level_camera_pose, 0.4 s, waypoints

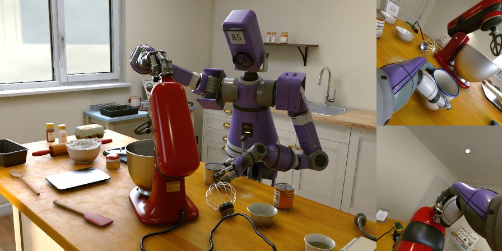R -68 130 1206, 33 66 -68, 21 -75 -63, 27, tips 16 29 122, 25 71 127, 5 71 127, -11 43 55. L 127 537 1448, -93 36 -2, -2 0 100, 81, tips 16 2 125, 21 -97 127, 4 -92 125, -13 -91 121. Base. Camera 587, 1 23 97, 100 -3 0
R483532552533566432521425437027t500500500i500500500m500500500r500500500 L532634612407536498498500600081t500500500i500500500m500500500r500500500 B500500500

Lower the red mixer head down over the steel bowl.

R479537564537550422516414452012t505530487i497482495m500481493 L531627612406535507508500600096t499511497i501490497m500485500r501487500
